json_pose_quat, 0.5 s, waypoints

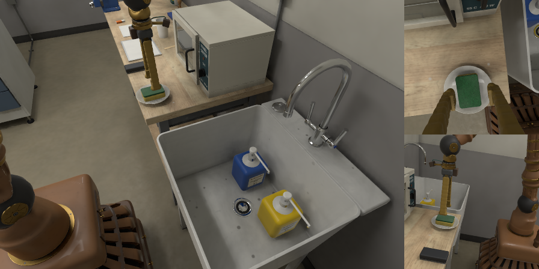R 547 351 975, 0 0 -100, 1 -100 0, 76. Camera 411 -513 1531, 26 64 -72, 92 -39 -1
{"arm": {"position": [0.547, 0.351, 0.975], "rotation": [0.000, -1.000, -0.003, 0.001], "gripper": 0.076}}

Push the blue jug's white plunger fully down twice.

{"arm": {"position": [0.617, 0.260, 0.980], "rotation": [0.000, -1.000, 0.000, 0.000], "gripper": 0.034}}
